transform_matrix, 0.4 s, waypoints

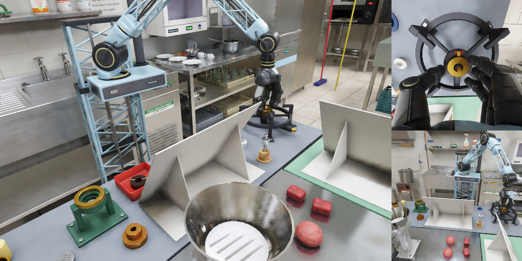R 635 481 119, 1 5 -100, -8 100 5, 60, tips 0 -38 175, 30 30 176, 0 45 179, -30 31 177. Camera 1333 -410 587, -72 50 -48, 59 80 -5
matrix: -0.997 -0.080 0.006 0.635 -0.080 0.996 0.046 0.481 -0.009 0.046 -0.999 0.119; gripper: 0.060; thumb: 0.000 -0.038 0.175; index: 0.030 0.030 0.176; middle: 0.000 0.045 0.179; ring: -0.030 0.031 0.177

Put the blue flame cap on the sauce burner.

matrix: -0.960 -0.210 0.186 0.616 -0.177 0.968 0.179 0.437 -0.218 0.139 -0.966 0.160; gripper: 0.070; thumb: 0.000 -0.045 0.176; index: 0.030 0.042 0.178; middle: 0.000 0.049 0.178; ring: -0.030 0.043 0.178
